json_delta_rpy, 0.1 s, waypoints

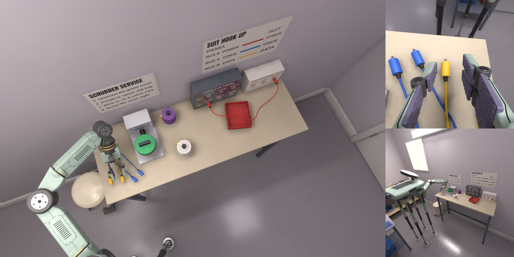R 575 -183 67, -69 18 -70, 12 98 14, 39. Base. Camera 270 -432 1268, 28 -14 -95, -45 -89 0

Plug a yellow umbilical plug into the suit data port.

{"arm": {"position": {"x": -4.9, "y": -1.5, "z": -25.4}, "rotation": {"roll": -0.1, "pitch": -0.2, "yaw": 0.7}, "grip": 0.26}, "base": {"forward": 0.1, "left": 0.3, "turn_left": 0.0}}
